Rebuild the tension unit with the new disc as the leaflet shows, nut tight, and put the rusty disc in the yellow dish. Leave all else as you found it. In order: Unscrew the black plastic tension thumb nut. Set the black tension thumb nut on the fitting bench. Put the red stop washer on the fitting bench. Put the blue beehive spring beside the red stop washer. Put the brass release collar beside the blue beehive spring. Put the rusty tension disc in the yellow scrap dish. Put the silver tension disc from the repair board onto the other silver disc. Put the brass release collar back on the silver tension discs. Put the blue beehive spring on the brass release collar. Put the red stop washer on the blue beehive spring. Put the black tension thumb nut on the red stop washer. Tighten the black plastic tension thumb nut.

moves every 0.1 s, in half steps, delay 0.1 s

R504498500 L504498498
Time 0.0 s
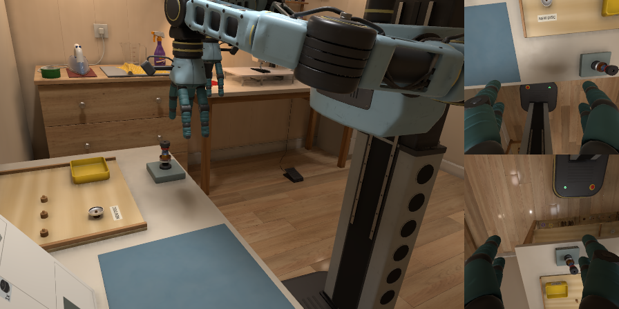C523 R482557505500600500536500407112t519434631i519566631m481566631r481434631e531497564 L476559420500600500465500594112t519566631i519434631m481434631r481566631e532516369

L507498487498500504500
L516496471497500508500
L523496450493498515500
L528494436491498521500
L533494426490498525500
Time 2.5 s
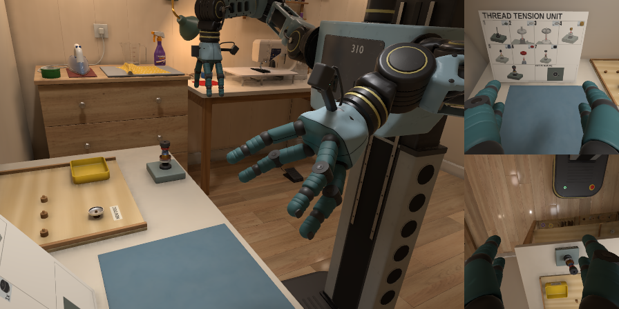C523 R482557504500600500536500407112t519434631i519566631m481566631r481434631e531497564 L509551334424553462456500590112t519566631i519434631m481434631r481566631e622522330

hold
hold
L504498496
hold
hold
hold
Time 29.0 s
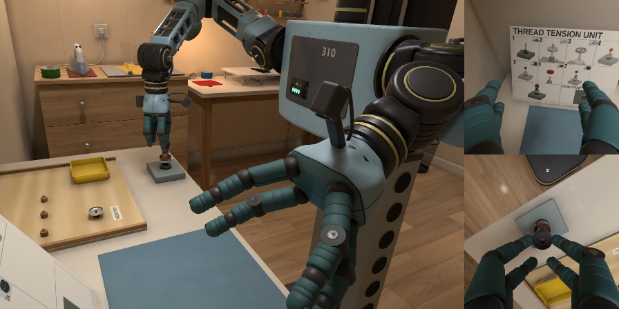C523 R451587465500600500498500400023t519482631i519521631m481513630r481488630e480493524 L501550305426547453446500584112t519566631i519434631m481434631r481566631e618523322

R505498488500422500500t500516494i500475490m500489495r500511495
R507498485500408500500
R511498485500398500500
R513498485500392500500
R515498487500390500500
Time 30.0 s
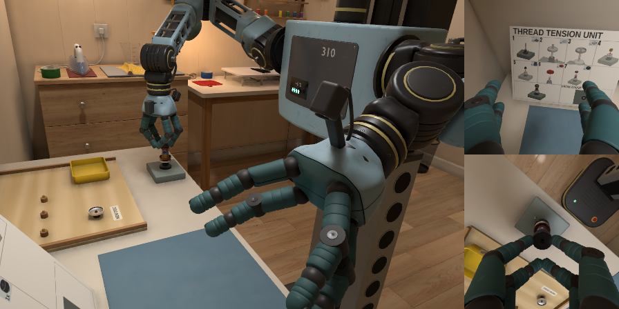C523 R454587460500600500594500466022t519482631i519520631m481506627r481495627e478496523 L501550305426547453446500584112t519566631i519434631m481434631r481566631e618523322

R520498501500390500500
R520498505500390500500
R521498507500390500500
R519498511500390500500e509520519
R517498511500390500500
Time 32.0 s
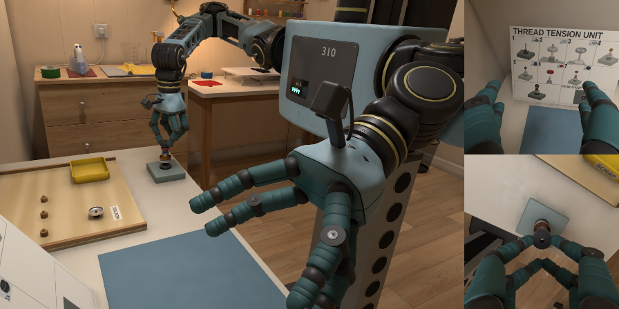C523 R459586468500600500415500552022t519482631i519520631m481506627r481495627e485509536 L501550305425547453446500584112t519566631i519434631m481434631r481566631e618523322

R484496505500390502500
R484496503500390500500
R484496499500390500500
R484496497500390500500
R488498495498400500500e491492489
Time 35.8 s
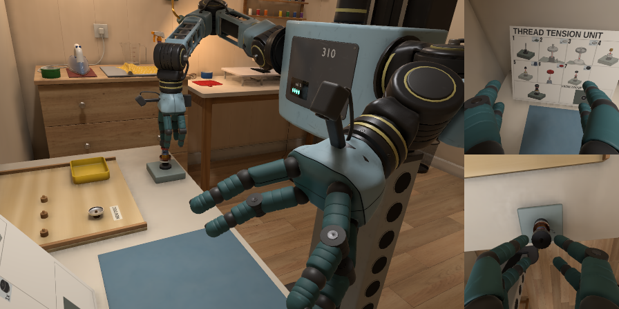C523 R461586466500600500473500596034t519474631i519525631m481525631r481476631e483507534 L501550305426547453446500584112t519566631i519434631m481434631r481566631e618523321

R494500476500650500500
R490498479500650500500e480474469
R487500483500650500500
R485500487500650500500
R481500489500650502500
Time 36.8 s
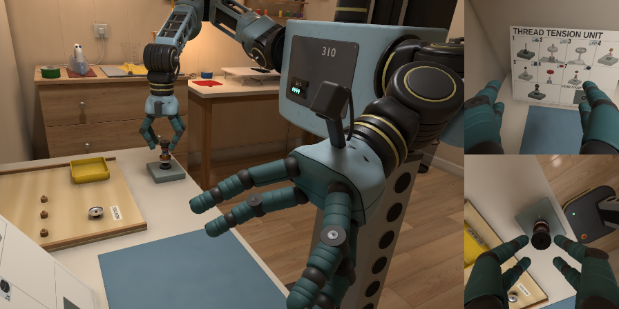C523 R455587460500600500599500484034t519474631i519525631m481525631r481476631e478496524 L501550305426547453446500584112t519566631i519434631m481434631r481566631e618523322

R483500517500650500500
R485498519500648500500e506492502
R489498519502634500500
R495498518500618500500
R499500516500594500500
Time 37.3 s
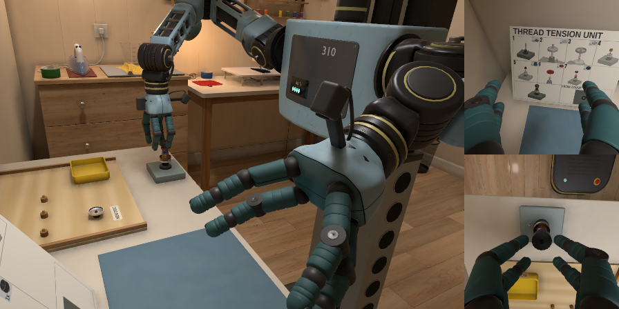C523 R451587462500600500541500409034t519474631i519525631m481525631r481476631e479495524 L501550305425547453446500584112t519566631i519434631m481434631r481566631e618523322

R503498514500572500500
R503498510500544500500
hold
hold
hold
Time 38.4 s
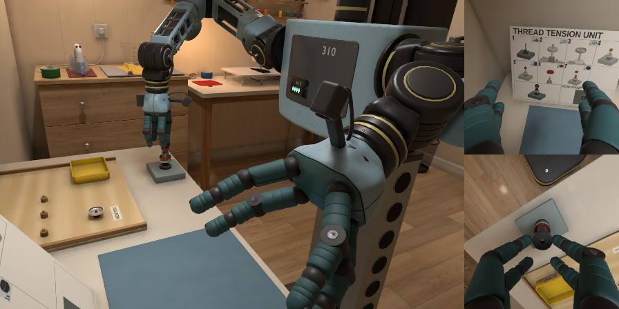C523 R451586465500600500495500400025t519480631i519522631m481520631r481481631e480493525 L501550305425547453446500584112t519566631i519434631m481434631r481566631e618522322

R502500500500496500500t500500501i500501500
R502500498500484500500t500499500
R502500496500468500500t500506498i500491498m500495498r500505498
R500498494500452500500t500513496i500481494m500486495r500514495
R501498490500432500500t500517494i500475490m500480491r500520491
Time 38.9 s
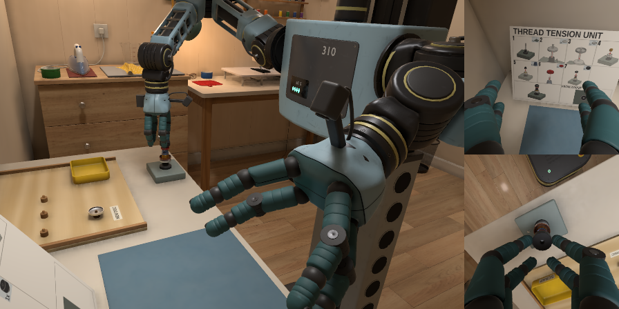C523 R451587464500600500504500400024t519481631i519521631m481514630r481486630e480494525 L501550305426547453446500584112t519566631i519434631m481434631r481566631e618522322

R503498488500414500500t500515494m500485492r500516492
R507498485500402502500t500516494i500475490m500489495r500511495
R509498485500394500500m500490495e492512499
R511498485500392500500
R513500487500390500500
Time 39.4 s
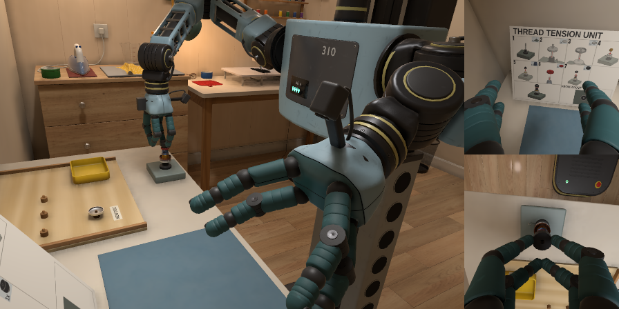C523 R452587462500600500559500419021t519482631i519520631m481506627r481495627e478495524 L501550305426547453446500584112t519566631i519434631m481434631r481566631e618522322

R515498489500390500500
R517498491500390500500
R520498493500390500500
R522498496500390500500
R522498498500390500500
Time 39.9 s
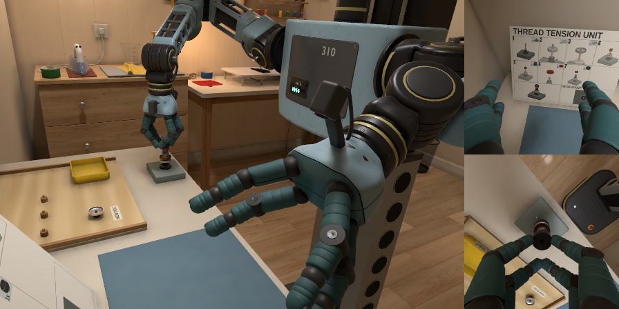C523 R455587460500600500598500480021t519482631i519520631m481506627r481495627e478496524 L501550305426547453446500584112t519566631i519434631m481434631r481566631e618523322

R522498500500390500500
R522498504500390500500e505518518
R521498507500390500500
R519496511500390500500
R517496513500390500500
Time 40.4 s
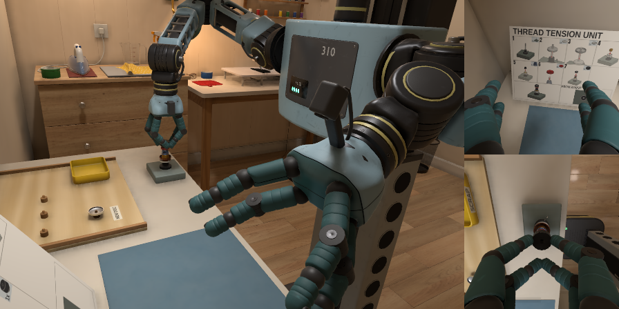C523 R458586460499600500586501551021t519482631i519519631m481506627r481495627e478499526 L501550305426547453446500584112t519566631i519434631m481434631r481566631e618523322

R515496515500390498500
R513496515500390500500
R511496517500390500500
R509496519500390500500
R505496520502390500500e514526523
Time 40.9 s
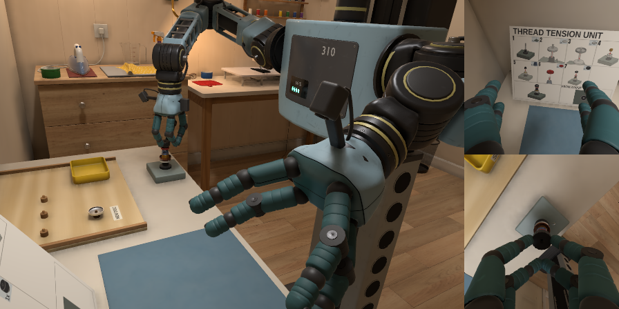C523 R460586463500600499529501596021t519482631i519519631m481506627r481495627e481502531 L501550305426547453446500584112t519566631i519434631m481434631r481566631e618523322

R503498520502390500500
R501498518502390500500
R497498518500390500500
R495498518500390500500
R493498517500390500500
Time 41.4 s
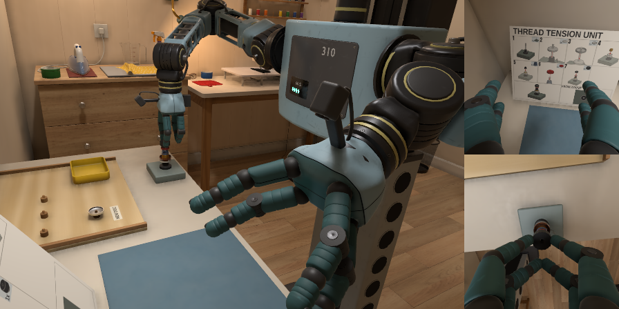C523 R460586466501600500457500591021t519482631i519519631m481506627r481495627e483507535 L501550305426547453446500584112t519566631i519434631m481434631r481566631e618523322

R491498515500390502500
R489496513500390502500
R487496513500390500500
R487496509500390500500
R484498507500390500500t499516494i501476490
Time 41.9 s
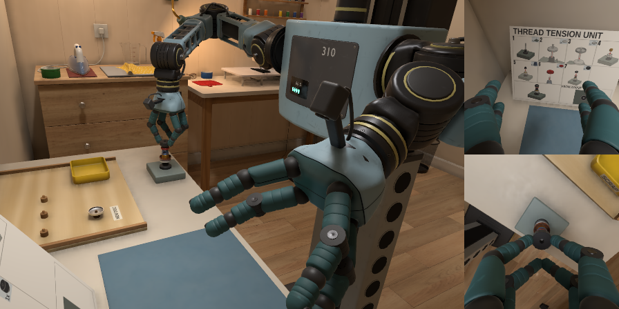C523 R458586469500600500408500539021t519482631i519519631m481506627r481495627e485510537 L501550305426547453446500584112t519566631i519434631m481434631r481566631e618523322

R484498505500390500500i501476490
R484498503500390500500i501476490
R484498501500390500500i501476490
R486498499500396500500i501476490e491494491
R486498497500406500500i501476490
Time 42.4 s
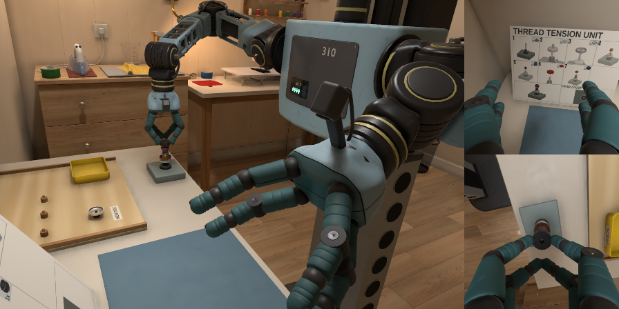C523 R454586469500600501406501467021t519482631i519520631m481506627r481495627e484508536 L501550304426547453446500584112t519566631i519434631m481434631r481566631e618523322

R490498497498422500500i501476490
R492498497498438500500i501476490
R496498498498456502500i501476490
Ri501476490
Ri501476490
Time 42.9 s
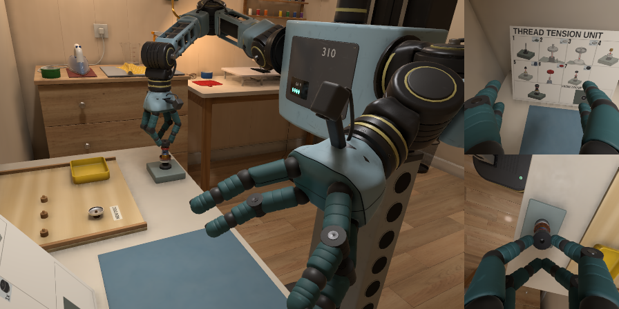C523 R453586468500600500430500428021t519482631i519520631m481506627r481495627e483507534 L501550305426547453446500584112t519566631i519434631m481434631r481566631e618523322

R500498502500496500500i501476490
Ri501475490
Ri501475490
Ri501475489
Ri501475489
Ri501475489
Ri501475489
hold
Rt500508498i501487496m500495498r500505498
Rt500501500i500501500m500499500r500499500
Rt500498500i500502500m500502500r500498500
Rt500496500i500504500m500504500r500496500
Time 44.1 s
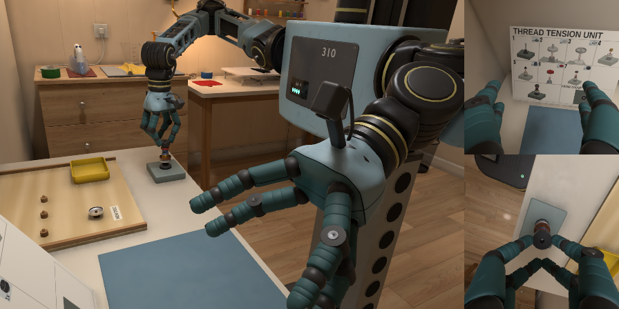C523 R453586468500600500433500426024t519481631i519522632m481507628r481493628e483507534 L501550305425547453446500584112t519566631i519434631m481434631r481566631e618523322

Rt500493499i500506499m500512501r500489501
Rt500494500m500513503r500486503
Rt500498500i500501500m500512503r500488503
Rm500508502r500492502
R502498502500508500500i500498500m500505501r500495501
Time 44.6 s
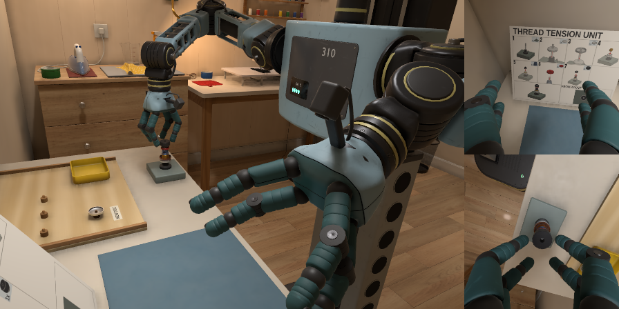C523 R452586468500600500433500426036t519475631i519527631m481520630r481479630e483507534 L501550305426547453446500584112t519566631i519434631m481434631r481566631e618523322

R504500504500522500500m500503501
R506500506500544500500
R511500507500568500500
R515498509500592500500m500501500r500499500
R519498509500616500500
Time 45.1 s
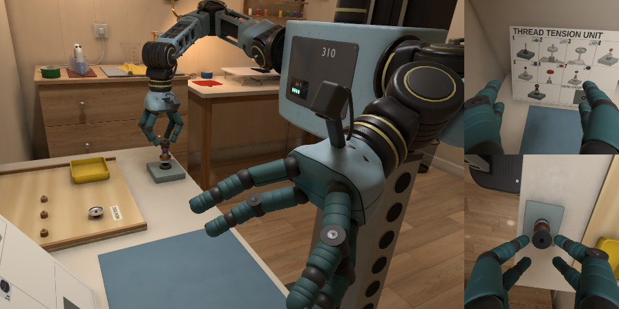C523 R453586468500600500417500444034t519475631i519525631m481524631r481476631e483508535 L501550305426547453446500584112t519566631i519434631m481434631r481566631e618523322

R523498506500634500500e511520515
R526498502500644500500
R526500496500648500500
R526500492500648500500
R523500486500650500500
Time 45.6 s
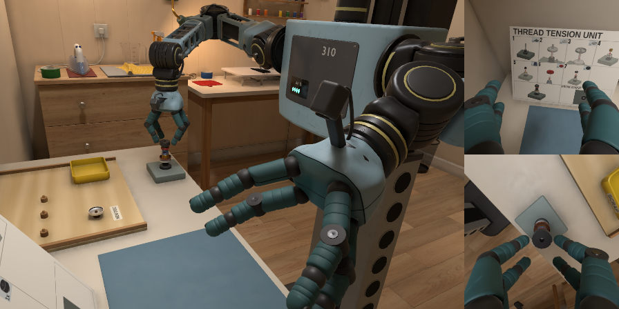C523 R457586469500600500405500530034t519475631i519525631m481525631r481475631e485511537 L501550305425547453446500584112t519566631i519434631m481434631r481566631e618523322

R519500485500650500500
R515500481500650500500e487476483
R513500479500650500500
R509500479500650500500
R502500478500650500500
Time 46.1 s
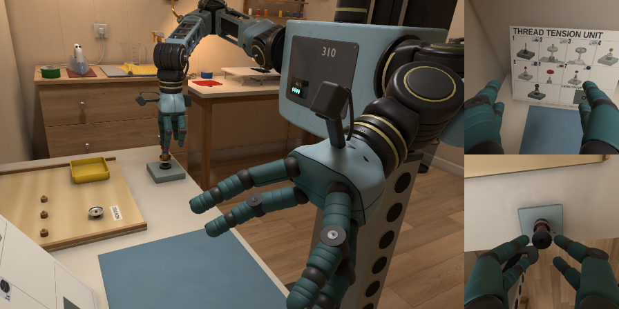C523 R461586465500600500473500596034t519475631i519525631m481525631r481475631e483507534 L501550305426547453446500584112t519566631i519434631m481434631r481566631e618523321

R498500478498650500500
R492498478498650500500
R489498481498650500500e482476471
R483498483500650500500
R481500487500650500500
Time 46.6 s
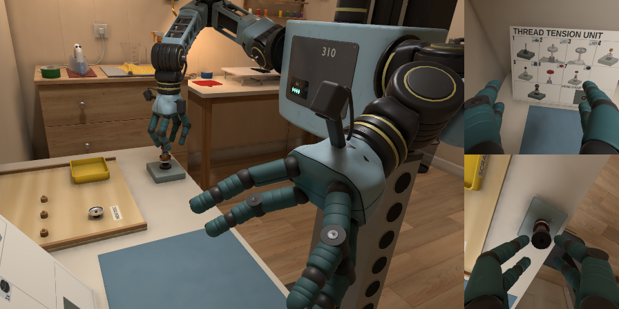C523 R459586461500600500567500575034t519475631i519525631m481525631r481475631e480501529 L501550305426547452446500584112t519566631i519434631m481434631r481566631e618523321

R479500491500650500500e488484477
R478500496500650502500
R478500502500650502500
R478500506500650500500
R479498510500650500500
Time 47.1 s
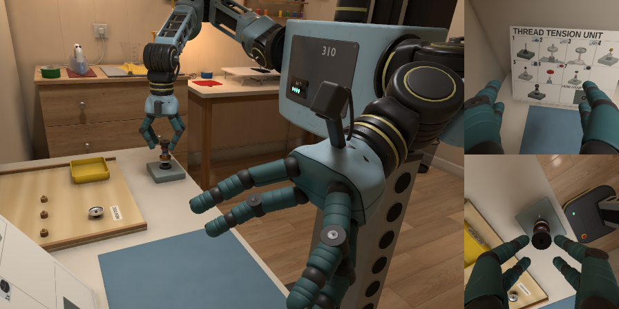C523 R455586460500600500599500484034t519475631i519525631m481525631r481475631e478497524 L501550305426547453446500584112t519566631i519434631m481434631r481566631e618523322

R481498515500650500500e504494500
R485498519500650500500
R490500523500642502500
R493500521500628502500
R497500518500606500500
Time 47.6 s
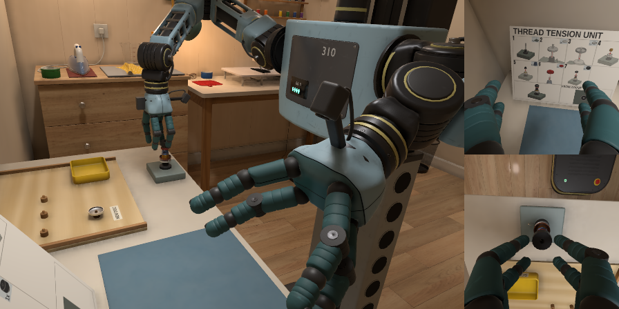C523 R451586463500600500541500409034t519475631i519525631m481525631r481475631e479495524 L501550305425547453446500584112t519566631i519434631m481434631r481566631e618523322

R499498512500582500500
R501498510500558500500
hold
hold
hold
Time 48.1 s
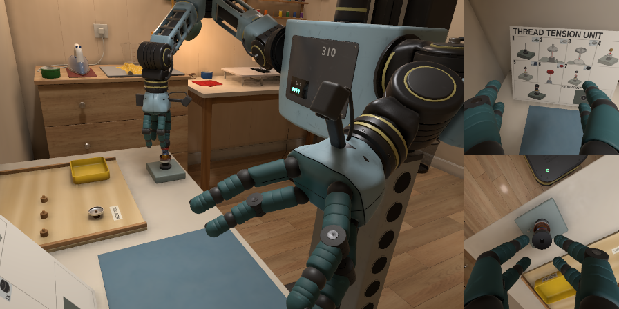C523 R451586465500600500496500400034t519475631i519525631m481525631r481475631e480494525 L501550305426547453446500584112t519566631i519434631m481434631r481566631e618523322

hold
hold
Rt500505500i500494500m500495500r500506500
Ri500490500r500510500
Rt500505500i500495500m500495500r500505500
Rt500505500i500501500m500495500r500505500
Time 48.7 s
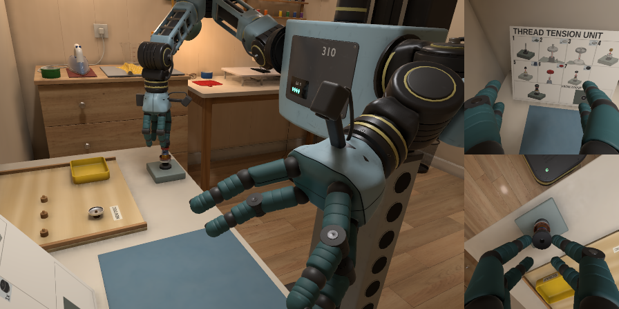C523 R451586465500600500495500400025t519479631i519521632m481521631r481481631e480493525 L501550305425547453446500584112t519566631i519434631m481434631r481566631e618523322

Rt499500500i500501499m500495500
R502500500500490500500t500503499i500493498m500496499r500504499
R502500496500478500500t500508497i500483495m500489496r500511496
R502500494500458500500t500514495i500476491m500482492r500518492
R503500492500442500500t500515494i500475490m500482491r500518491
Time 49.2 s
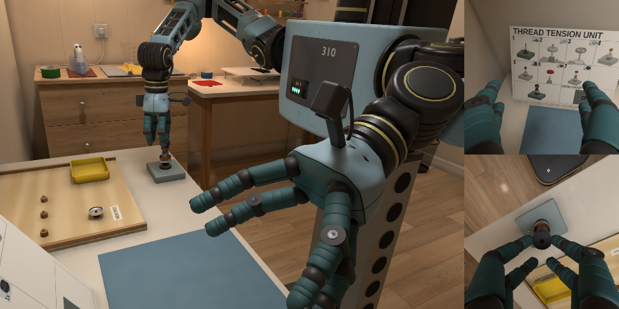C523 R451586464500600500501500400023t519481631i519520631m481512629r481490629e480493525 L501550305426547453446500584112t519566631i519434631m481434631r481566631e618523322

R505498490500422500500t500516494i500475490m500488494
R507498487500408500500r500510495
R509498485500396500500
R511498485500392500500e492514499
R513500487500390500500
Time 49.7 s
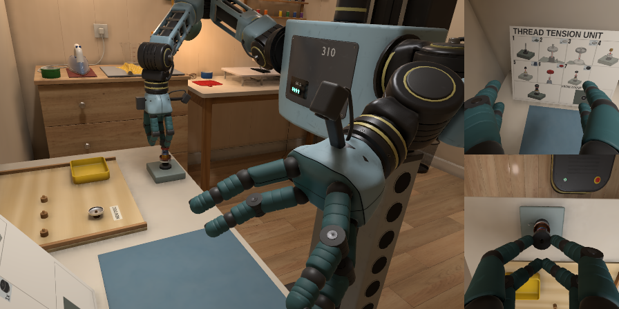C523 R452586462500600501553501415021t519481631i519519631m481506627r481495627e479494524 L501550305426547453446500584112t519566631i519434631m481434631r481566631e618523322

R513498489500390500500
R515498491500390500500
R518498493500390500500
R520498497500390500500
R520498499500390500500
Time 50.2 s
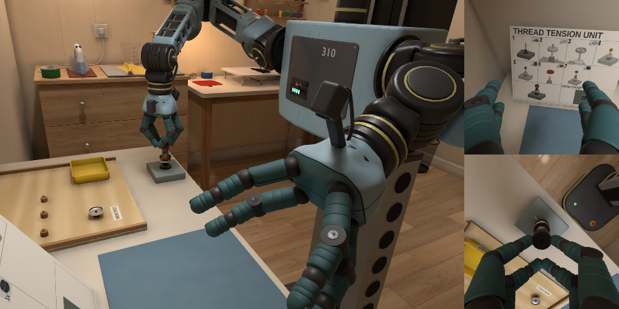C523 R454586460500600500596501473021t519481631i519519631m481506627r481495627e478496524 L501550305426547453446500584112t519566631i519434631m481434631r481566631e618523322

R520498501500390500500
R520498503500390500500
R521498507500390500500
R519500509500390500500
R517498511500390500500e508522522
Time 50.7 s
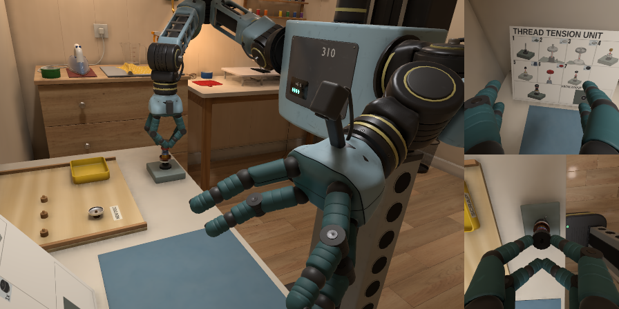C523 R458586460500600500590500544021t519481631i519519631m481506627r481495627e478498526 L501550305426547453446500584112t519566631i519434631m481434631r481566631e618523322

R515498513500390500500
R513498515500390500500
R511498517500390500500
R509498517500390500500
R507498518500390500500
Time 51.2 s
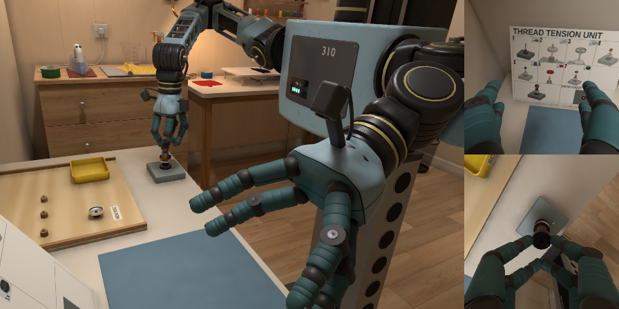C523 R460586462500600500536500593021t519481631i519519631m481506627r481495627e481502530 L501550305425547453446500584112t519566631i519434631m481434631r481566631e618523322

R503498518500390500500
R499500518500390500500
R497498518500390500500e511526519
R495498518500390500500
R493498519500388500500
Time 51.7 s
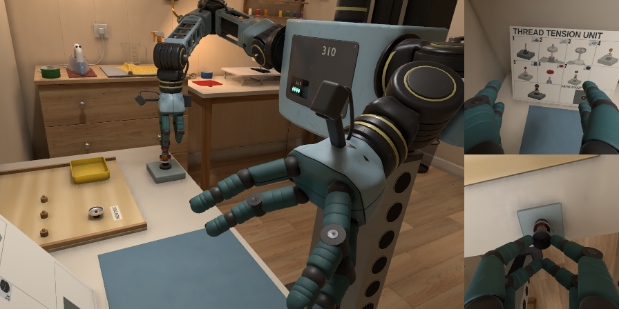C523 R460586466500600499465501594021t519482631i519519631m481506627r481495627e483507534 L501550305425547453446500584112t519566631i519434631m481434631r481566631e618523322

R493498517500388502500
R491498515500390502500
R487498513500390502500e506512506
R487498509502390500500
R484498507500390500500
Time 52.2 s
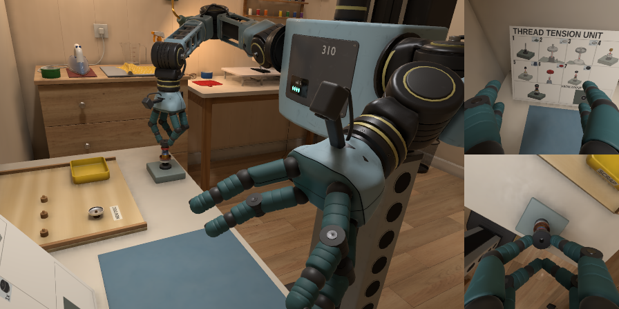C523 R458586469500600500411500545021t519481631i519519631m481506627r481495627e485511537 L501550305426547453446500584112t519566631i519434631m481434631r481566631e618522322

R484496505500390500500
R484496503500390500500e496498496
R484496501500388500500
R486498499500390500500
R488498497500400500500
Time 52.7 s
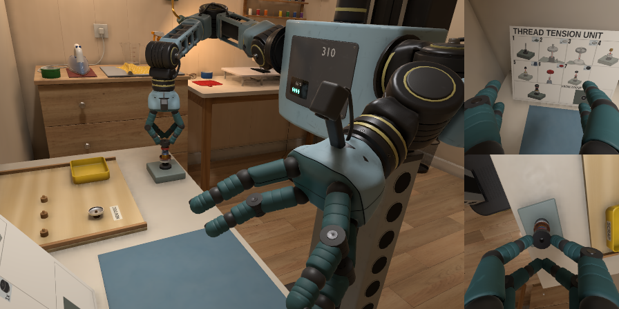C523 R455586469500600500404500474021t519482631i519519631m481506627r481495627e485510536 L501550305426547453446500584112t519566631i519434631m481434631r481566631e618523322

R490498497500414500500
R494498496500430500500
R496498496500448500500
R498498498500466500500
hold
